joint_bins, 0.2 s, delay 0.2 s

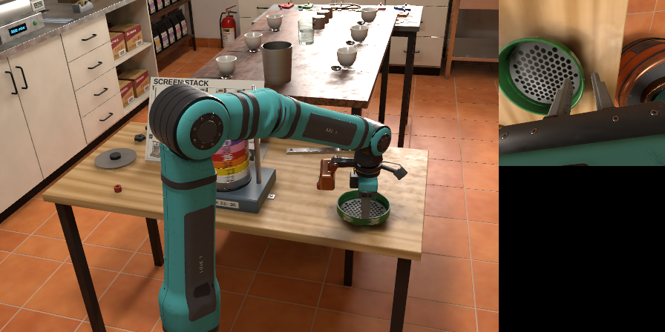R joints 10 1 116 0 63 -134, 618 -102 59, -1 0 -100, -83 -55 0, 30. Base. Camera -422 -681 876, 62 61 -49, 67 -74 -6

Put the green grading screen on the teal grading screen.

128 130 130 128 125 128 70 128 128 128
